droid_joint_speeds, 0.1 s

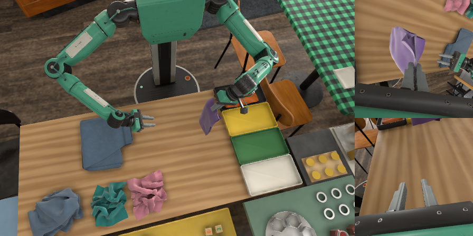R joints 55 62 -76 103 -55 49 -75, 529 -200 88, 1 82 -57, 100 -1 0, 30. L joints 66 32 -48 97 88 -95 -122, 608 96 275, 0 -48 -87, -1 -87 48, 3. Torso joints 655. Base. Camera 1053 -228 1293, -39 13 -91, 24 97 3

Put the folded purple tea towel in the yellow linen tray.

[0.00, 0.00, 0.00, 0.00, 0.00, 0.00, 0.00, 0.73, 0.16, 0.00, -0.16, 0.05, -0.16, -0.23, 0.16, 0.97, 0.000, 0.000, 0.000, 0.00]
